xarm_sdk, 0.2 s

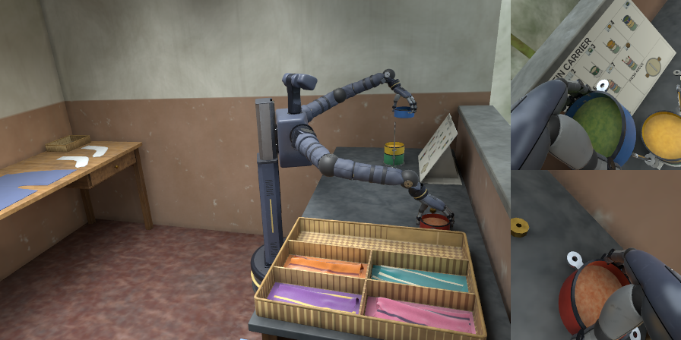R 534 -667 808, 0 -1 -100, 99 -14 0, 96, tips 15 -9 123, 21 109 121, 4 110 124, -13 108 121, -29 106 101. L 677 168 1077, -3 -7 -100, -71 71 -3, 96, tips 15 8 123, 21 -107 122, 4 -109 125, -13 -106 122, -28 -103 103. Base. Camera -106 -2141 1630, -4 94 -34, 100 1 -8
right.set_servo_cartesian([533.8, -666.8, 807.8, 179.8, 0.3, 82.2])
right.set_gripper_position(850)
right.move_thumb(15.1, -9.0, 123.1)
right.move_index(21.3, 108.6, 121.4)
right.move_middle(3.6, 110.4, 124.2)
right.move_ring(-12.8, 108.0, 120.9)
right.move_little(-28.5, 105.9, 100.7)
left.set_servo_cartesian([677.3, 168.1, 1076.5, -178.5, -4.2, -135.2])
left.set_gripper_position(850)
left.move_thumb(15.2, 8.2, 123.5)
left.move_index(21.1, -107.3, 121.9)
left.move_middle(4.1, -108.7, 124.9)
left.move_ring(-12.7, -106.5, 121.9)
left.move_little(-27.9, -103.3, 102.8)
base.move(0.0, 0.0, 0.0)

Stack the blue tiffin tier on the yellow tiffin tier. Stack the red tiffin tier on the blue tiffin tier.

right.set_servo_cartesian([533.0, -667.1, 806.3, 180.1, 0.1, 82.1])
right.set_gripper_position(785)
right.move_thumb(12.4, 11.5, 125.1)
right.move_index(18.4, 92.4, 125.9)
right.move_middle(5.5, 94.0, 126.1)
right.move_ring(-10.6, 95.9, 123.8)
left.set_servo_cartesian([661.5, 154.6, 1077.9, -178.5, -3.9, -142.7])
left.set_gripper_position(763)
left.move_thumb(11.3, -15.4, 125.5)
left.move_index(19.9, -99.2, 124.1)
left.move_middle(5.3, -93.3, 126.7)
left.move_ring(-10.8, -95.1, 124.0)
left.move_little(-28.4, -103.1, 103.0)
